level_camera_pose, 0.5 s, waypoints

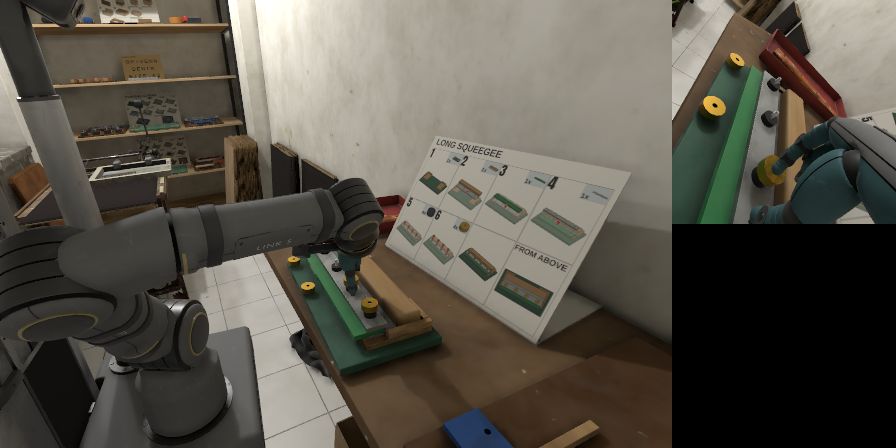R 13 346 534, 3 100 6, 6 -6 100, 21, tips 13 13 104, 16 55 104, 5 37 62. Base. Camera 1280, -2 40 91, 100 5 0
R503586384503600506506494600021t500500500i500500500m500500500 B500500500

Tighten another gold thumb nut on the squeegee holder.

R504586383504600504514495599024t500499500i499506501
